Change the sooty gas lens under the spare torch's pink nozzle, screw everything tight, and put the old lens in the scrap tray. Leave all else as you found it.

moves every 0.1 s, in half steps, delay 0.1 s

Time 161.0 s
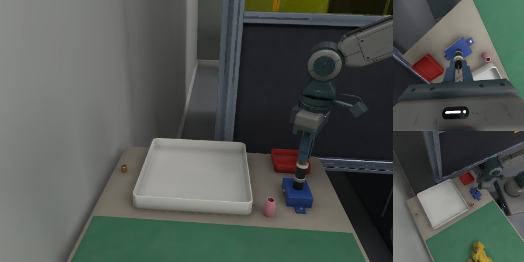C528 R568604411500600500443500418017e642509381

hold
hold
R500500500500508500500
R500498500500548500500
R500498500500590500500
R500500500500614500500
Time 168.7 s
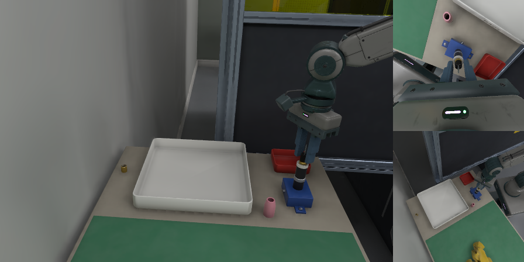C528 R568604411499600500484499599025e643509381

R502500499497620499500
R500500500497622499500
R500500500500622500500
R500500500500620500500
R500500500498620501500
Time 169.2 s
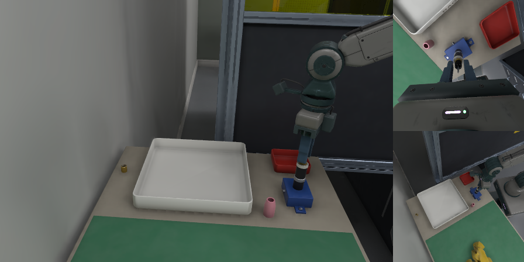C528 R568604411500600501570500571025e642509381

R500500500498620501500
R500500500498620501500
R500500500500620500500
R500500500500614500500
R500500500500574500500
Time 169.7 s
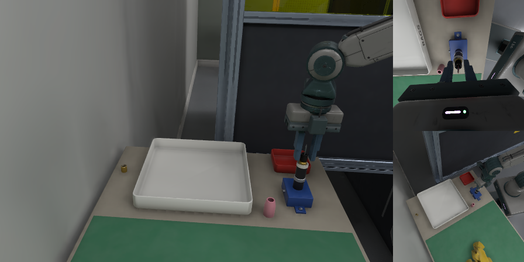C528 R568604411500600500597500476025e642509381

R500500500498532501500
hold
R500500500500500500475
hold
hold
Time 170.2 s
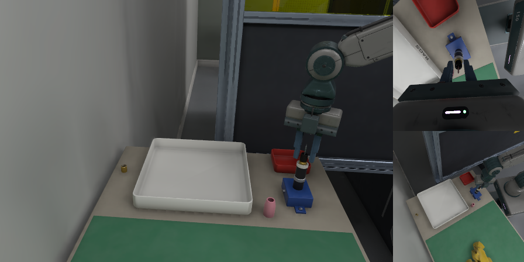C528 R568604411500600500589500454015e642509381

hold
R500500500500492500500
R500500500500454500500
R500498500500412500500
R500498500500386500500
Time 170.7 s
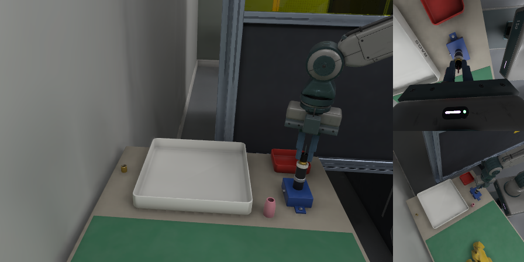C528 R568604411500600500598500482015e642509381

R500500500502380499500
R500498500502378499500
R500498500502378499500
R500498500500380500500
R500498500500380500500
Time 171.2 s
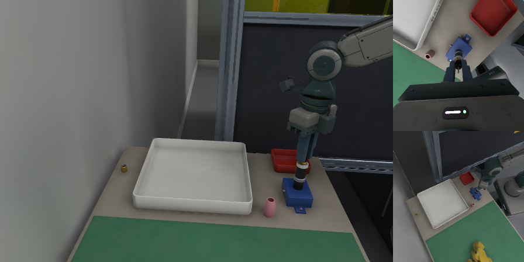C528 R568604411500600500557500582015e642509381

R500498500502380499500
R500500500503380501500
R500500500501380502500
R500498500502378499500
R500498500502378499500
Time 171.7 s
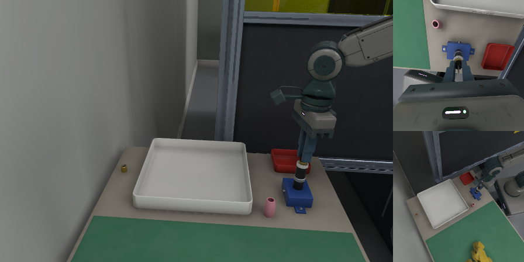C528 R568604411500600500458500591015e642509381

R500498500502380499500
R500500500501380502500
R500500500501380502500
R500500500503378501500
R500498500503378501500
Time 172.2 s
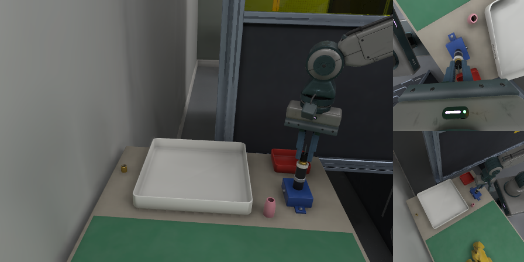C528 R568604411500600500402500520015e642509381

R500498500502380499500
R500496500500380500500
R500496500500380500500
R501496502501386502500
R500496500503426501500
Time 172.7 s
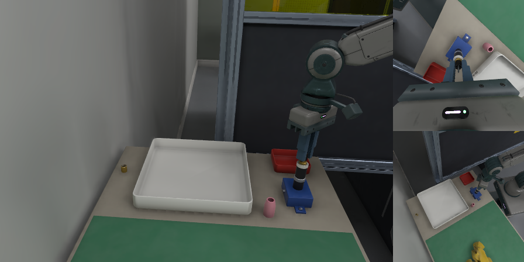C528 R568603411500600500432500426015e643509381

R500496500500468500500
hold
hold
hold
hold
R500480500500522500500
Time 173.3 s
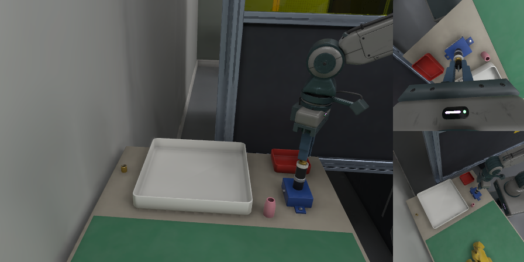C528 R568603411500600500443500418015e643509381

R500458500500546500500
R502430499500572500500
R502422503500590500500
R505444528500602500500
R508482555500608500500
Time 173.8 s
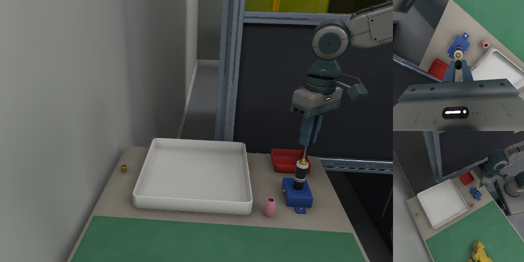C528 R568588413499600501406500466015e647508379

R510522578497610499500
R510544583498612501500
R512558584500612500500
R512564581500610500500
R512568574500610500500e450510527
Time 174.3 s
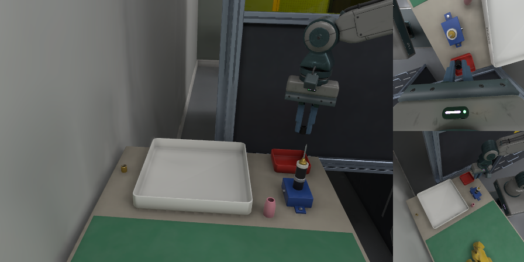C528 R570597430500600500414500550015e639510385

R510574568500610500500e446514524
R506580552500606500500
R507584542500600500500
R504570524501582502500
R502552511501560502500
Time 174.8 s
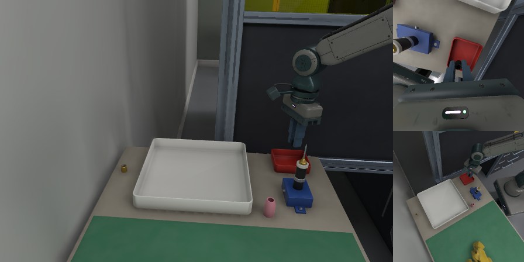C528 R572616444500600500486501599015e626514391

R501528502500534500500
hold
R500500500500502500500
hold
R500500500
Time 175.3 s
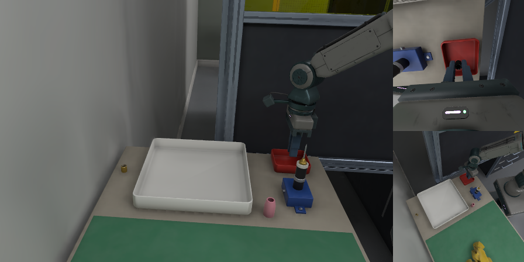C528 R573621445500600500508500600015e624514392

R500510500
R500526500
R500538500
R500536500
R500528500
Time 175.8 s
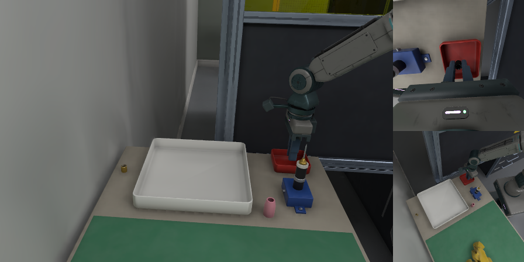C528 R573627445500600500507500600015e621516394

R500520500
R500512500
hold
R500502500500500500512
hold
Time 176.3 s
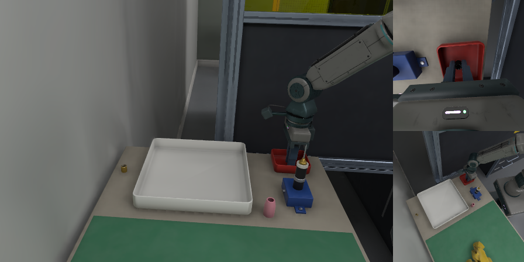C528 R572630445500600500507500600015e619517394

hold
hold
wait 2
R500468500500500500509
R500434500
R490404500
